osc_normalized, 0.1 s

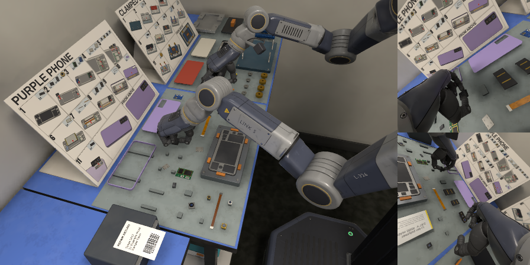R 532 -228 67, -1 0 -100, 84 55 0, 26, tips 16 18 106, 17 75 107, 6 44 75, -10 40 66, -21 39 60. L 595 25 33, 0 0 -100, -100 -7 0, 6, tips 18 -32 106, 18 -61 108, 6 -45 64, -10 -42 58, -22 -42 52. Base. Camera 346 537 636, 23 -67 -71, -95 -30 -3

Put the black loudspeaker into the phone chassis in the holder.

[0.000, 0.000, 0.000, 0.000, 0.000, 0.000, 0.46, 0.000, 0.000, 0.000, 0.000, 0.000, 0.000, 0.000, 0.000, 0.000, 0.000, 0.000, 0.000, 0.000, 0.000, 0.000, -0.060, 0.022, 0.019, 0.002, -0.003, -0.010, 1.00, 0.000, 0.000, 0.000, 0.000, 0.000, 0.000, 0.000, 0.000, 0.000, 0.000, 0.000, 0.000, 0.000, 0.000, 0.000, 0.000, 0.000, 0.000]
